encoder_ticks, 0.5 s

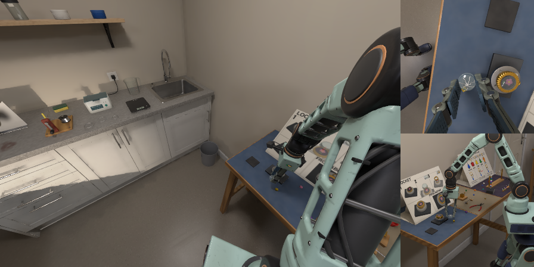R joints -4 24 -13 119 9 38 81, 441 -50 80, 0 0 -100, 99 -11 0, 29. Torso joints 406. Base. Camera -3 165 666, 69 27 -67, 36 -93 0
1997,2317,1895,3405,2151,2478,2972,29,406,0,0,2048

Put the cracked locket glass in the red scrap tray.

2196,2287,1911,3441,2131,2468,2598,23,406,0,0,2048
